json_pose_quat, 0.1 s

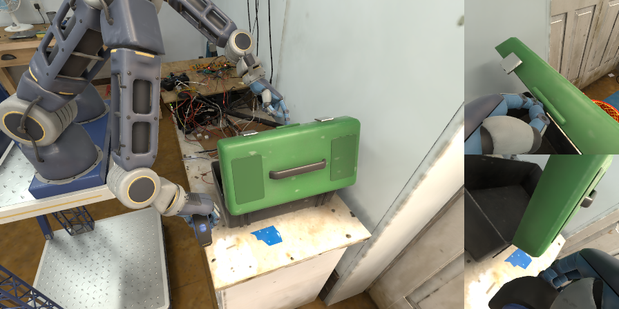R 503 -379 192, 0 0 -100, 100 5 0, 26, tips 12 19 104, 17 57 106, 4 58 104, -11 58 102. L 738 -221 330, -34 -60 -72, -94 21 26, 0, tips 28 -66 80, 23 -92 102, 4 -34 54, -9 -32 50. Camera 480 -718 688, 22 72 -65, 95 -30 -1
{"right": {"position": [0.503, -0.379, 0.192], "rotation": [0.002, -0.689, -0.725, -0.001], "gripper": 0.026, "thumb": [0.012, 0.019, 0.104], "index": [0.017, 0.057, 0.106], "middle": [0.004, 0.058, 0.104], "ring": [-0.011, 0.058, 0.102]}, "left": {"position": [0.738, -0.221, 0.330], "rotation": [0.353, 0.615, -0.695, 0.122], "gripper": 0.000, "thumb": [0.028, -0.066, 0.080], "index": [0.023, -0.092, 0.102], "middle": [0.004, -0.034, 0.054], "ring": [-0.009, -0.032, 0.050]}}

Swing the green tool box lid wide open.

{"right": {"position": [0.503, -0.378, 0.193], "gripper": 0.012, "thumb": [0.013, 0.046, 0.095], "index": [0.017, 0.039, 0.099], "middle": [0.004, 0.051, 0.102], "ring": [-0.010, 0.052, 0.101]}, "left": {"position": [0.738, -0.235, 0.334], "rotation": [0.342, 0.621, -0.697, 0.109], "ring": [-0.009, -0.031, 0.050]}}
